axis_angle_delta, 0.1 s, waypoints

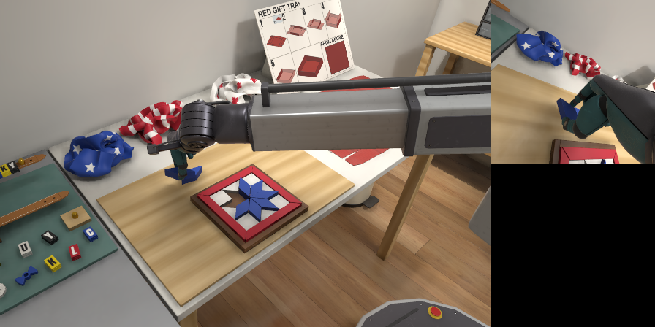R 593 568 881, 3 3 -100, 99 -14 3, 7, tips 15 27 122, 15 65 123, 7 33 72, -8 29 66, -17 31 58. Base. Camera -87 800 1492, 66 -40 -64, -49 -87 4

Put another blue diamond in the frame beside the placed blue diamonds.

position: -8.1 -9.4 -0.6; rotation: 0.05 -0.06 -1.00 25.0; gripper: 0.0; thumb: 0.0 0.7 -0.1; index: 0.1 -0.6 -0.1; middle: 0.0 0.0 0.0; ring: 0.0 0.0 -0.2; little: 0.1 0.0 0.1
base: 0.0 0.0 0.0
